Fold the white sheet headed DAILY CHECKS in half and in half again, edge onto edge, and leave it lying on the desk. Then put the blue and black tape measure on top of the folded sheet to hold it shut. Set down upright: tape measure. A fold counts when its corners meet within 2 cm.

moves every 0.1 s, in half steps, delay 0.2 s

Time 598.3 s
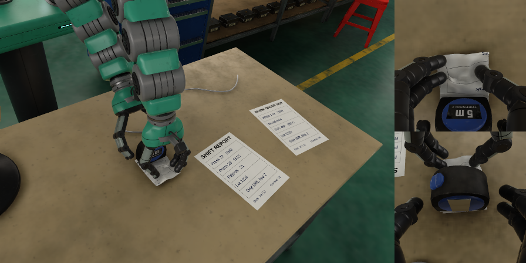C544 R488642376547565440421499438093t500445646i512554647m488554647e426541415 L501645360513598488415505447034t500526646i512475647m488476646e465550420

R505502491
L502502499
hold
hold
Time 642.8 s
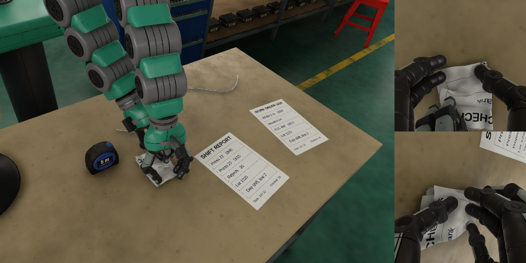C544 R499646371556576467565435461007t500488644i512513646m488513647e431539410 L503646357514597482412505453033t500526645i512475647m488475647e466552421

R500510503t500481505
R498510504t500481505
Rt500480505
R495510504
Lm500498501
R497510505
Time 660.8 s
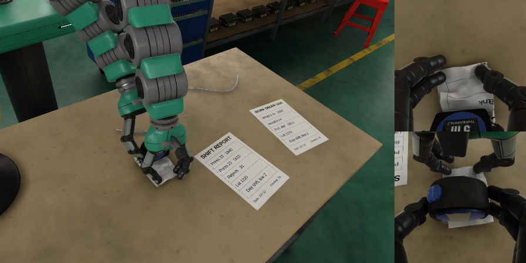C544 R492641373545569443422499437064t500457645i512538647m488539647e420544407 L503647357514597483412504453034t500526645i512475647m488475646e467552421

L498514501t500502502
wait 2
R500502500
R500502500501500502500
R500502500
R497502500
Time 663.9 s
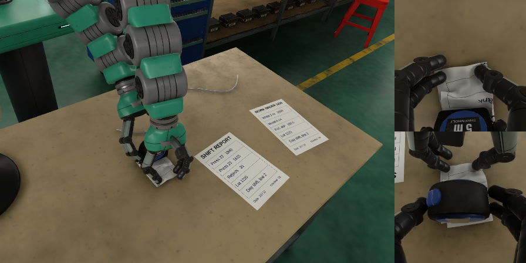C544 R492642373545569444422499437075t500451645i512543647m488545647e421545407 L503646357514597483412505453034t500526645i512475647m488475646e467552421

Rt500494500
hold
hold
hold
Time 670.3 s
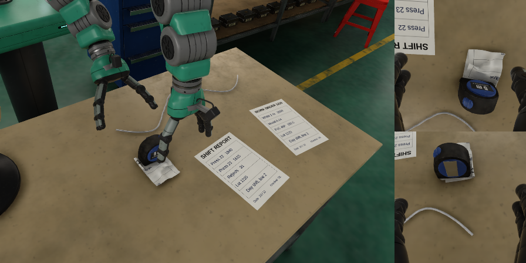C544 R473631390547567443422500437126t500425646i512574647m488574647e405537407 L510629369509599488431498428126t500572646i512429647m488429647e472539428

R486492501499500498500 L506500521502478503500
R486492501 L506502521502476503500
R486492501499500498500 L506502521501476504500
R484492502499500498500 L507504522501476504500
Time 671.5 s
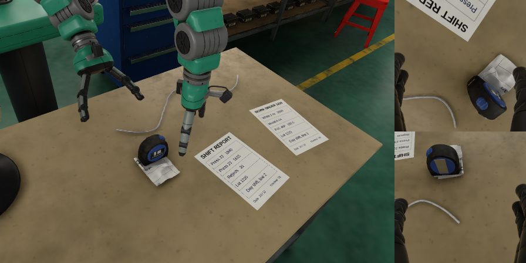C544 R464626392550564441423502437126t500425646i512574647m488574647e397536404 L514632383505600495479496402126t500576646i512426647m488426647e476537433

R488496504500500497500e506474521 L499508511502480503500
R488496504e518458542 L499508511502482503500
R488494502e529446562 L498508514502482503500
R490494503500500500500e535444582 L497508512502482503500
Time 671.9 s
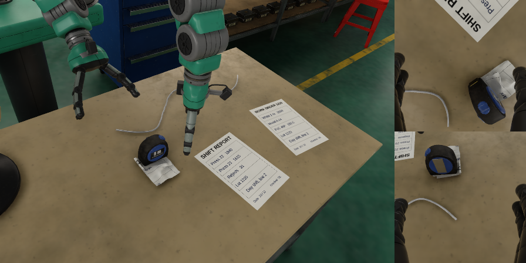C544 R461625393551563441423503436126t500425646i512574647m488574647e396533406 L514633386502600496494497400126t500576646i512426647m488426647e477537433

R491494502e537452598 L497510510501484502500
R494496502500500500500e535464605 L498508507501488502500
R497496502e532476610 L499506506501492502500
R496498501500500500500e527490614 L499506506501494502500
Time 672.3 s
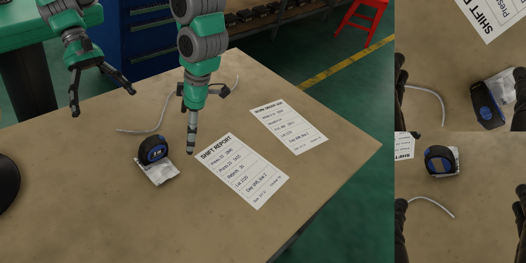C544 R459624393551562441423503436126t500425646i512574647m488574647e403522422 L513635388501600498505498400126t500576646i512426647m488426647e477537434

R493496498500502500500e518500603 L498506504503492500500
R493496498e510504574 L498506504502492499500
R496498501500502503500e504504543 L498506504500494500500
Re503502520
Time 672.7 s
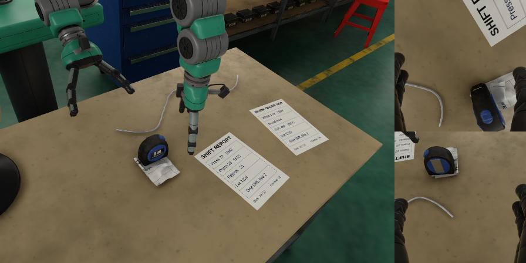C544 R458624393552562441423504436126t500425646i512574647m488574647e408520444 L513636389500600499512499401126t500576646i512426647m488426647e478538434

R500500500 L500502503500498500500
hold
L500500500
L500496500
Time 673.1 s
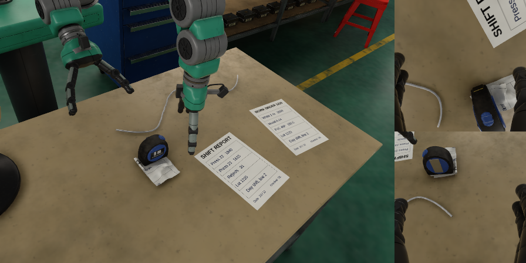C544 R457623393551562440423503437126t500425646i512574647m488574647e408520450 L513637390500600499515499401126t500576646i512426647m488426647e478538434

L501490504500502500500
L502482509500506500500
L504476512500508500500
L504472515500508500500
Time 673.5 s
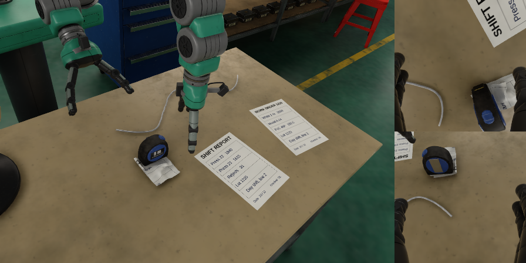C544 R457623393551562440423503437126t500425646i512574647m488574647e409520450 L513636390500600499514499401126t500576646i512426647m488426647e478537435

L504468517500508500500
L503468520500508500500
L505468522502510499500
L506470523502510499500
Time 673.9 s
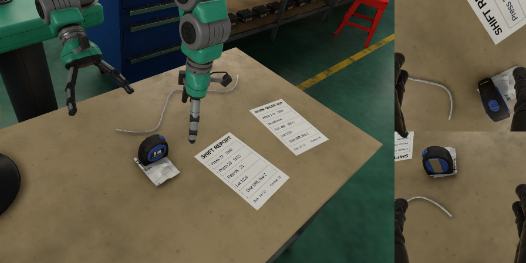C544 R457623393551562440423503437126t500425646i512574647m488574647e408520450 L513630393501600499508499400126t500576646i512426647m488426647e477532438

L506472526500512500500
L505474529499512498500
L502474532500514497500
L502476534500514497500
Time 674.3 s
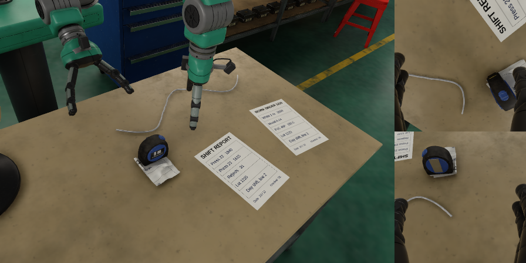C544 R457623393551562440423503437126t500425646i512574647m488574647e408520450 L515624398501600499500499400126t500576646i512426647m488426647e477526442

L501478537500514497500
L503476539500514497500
L501476543502514499500
L501480543500514500500
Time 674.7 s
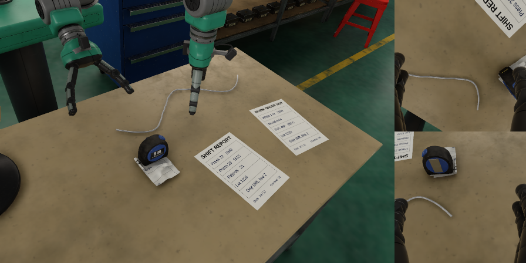C544 R457623393551562440423503437126t500425646i512574647m488574647e408520450 L515618407504600498489498401126t500576646i512426647m488426647e475519449

L502482542499514498500
L502482542500514497500
L499484544502512499500
L498488542502512499500
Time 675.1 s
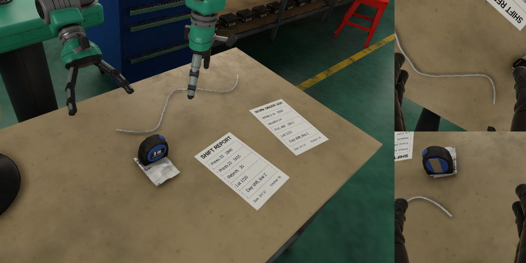C544 R457623393551562440423503437126t500425646i512574647m488574647e408520450 L515614415505600497480498402126t500576646i512426647m488426647e474513456

L498490540502512499500
L498492540500510500500
L500496538499508498500
L501496533500508497500
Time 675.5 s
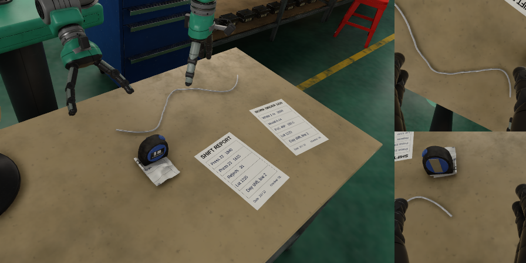C544 R457623393551562440423503437126t500425646i512574647m488574647e408520450 L515612424506600496471498404126t500576646i512426647m488426647e473508464

L498496527502508499500
L498498520500506500500
hold
L500500503
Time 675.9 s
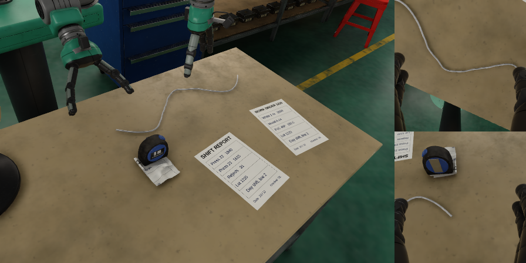C544 R457623393551562440423503437126t500425646i512574647m488574647e408520450 L515611431508600495464498407126t500576646i512426647m488426647e472505470

hold
hold
hold
hold
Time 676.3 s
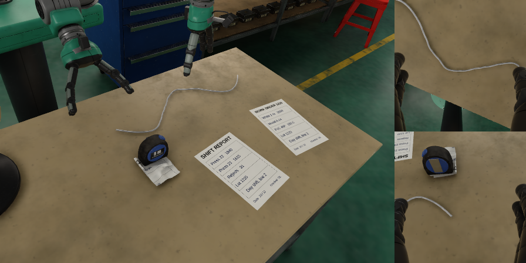C544 R457623393551562440423503437126t500425646i512574647m488574647e408520450 L515611432507600495464498407126t500576646i512426647m488426647e472505471

hold
hold
hold
hold
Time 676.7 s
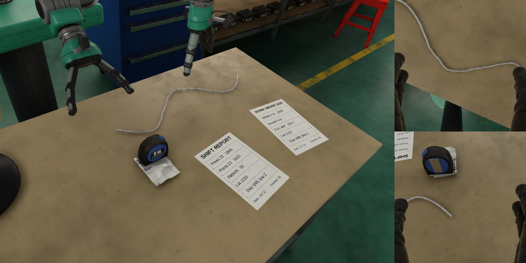C544 R457623393551562440423503437126t500425646i512574647m488574647e409520450 L515611432507600495464498407126t500576646i512426647m488426647e472505471

hold
hold
hold
hold
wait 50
done
